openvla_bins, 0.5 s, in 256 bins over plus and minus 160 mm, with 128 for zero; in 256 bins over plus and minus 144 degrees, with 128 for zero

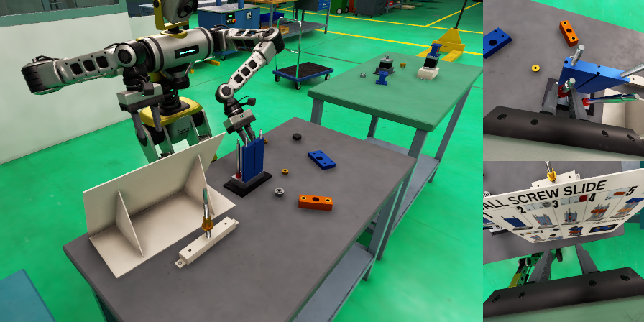R -261 -88 886, 10 88 46, -67 40 -62, 45. L 40 -59 1124, 48 87 6, -67 41 -62, 20. Base. Camera 703, 0 -84 -55

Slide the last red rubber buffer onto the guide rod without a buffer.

128 128 128 128 128 128 105 128 176 158 128 128 128 0 128 128 128
